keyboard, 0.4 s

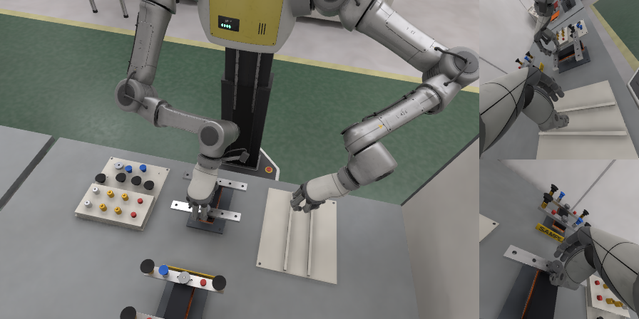R -58 755 381, -1 100 0, -36 0 -93, 36, tips 14 25 134, 25 78 135, 6 77 135, -11 44 65. L 241 726 388, 0 100 0, 98 0 18, 40, tips 14 -23 134, 26 -79 135, 7 -79 135, -11 -43 71. Base. Camera 860, 4 80 60, 100 -5 0

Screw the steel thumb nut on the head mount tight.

R> w1 q46 index 0 -1 0 middle 0 -2 0 ring 0 0 2
